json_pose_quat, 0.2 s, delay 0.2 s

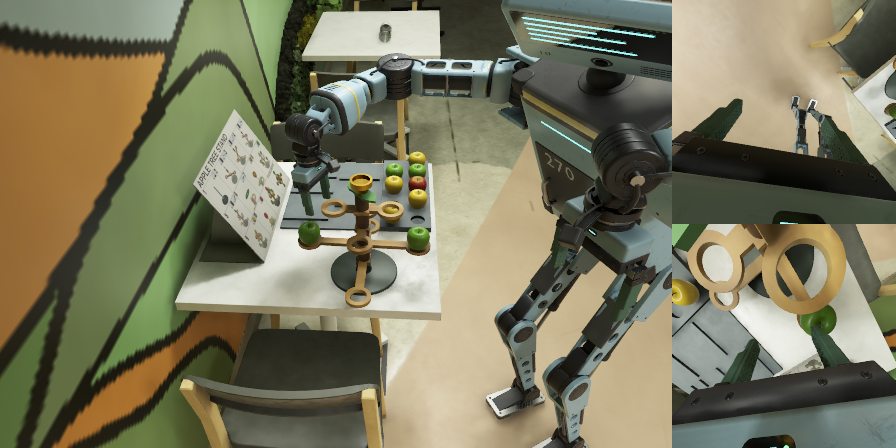R 592 -360 918, -6 8 -99, 80 60 0, 72. L 435 350 1176, 0 0 -100, 0 -100 0, 110. Base. Camera 963 743 1749, -28 -74 -61, -92 39 -5
{"right": {"position": [0.592, -0.360, 0.918], "rotation": [0.046, -0.448, -0.892, -0.022], "gripper": 0.072}, "left": {"position": [0.435, 0.350, 1.176], "rotation": [0.001, 1.000, 0.001, 0.000], "gripper": 0.110}, "base": [0.000, 0.000, 0.000]}

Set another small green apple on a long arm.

{"right": {"position": [0.502, -0.423, 0.907], "rotation": [0.066, -0.490, -0.869, -0.033]}}
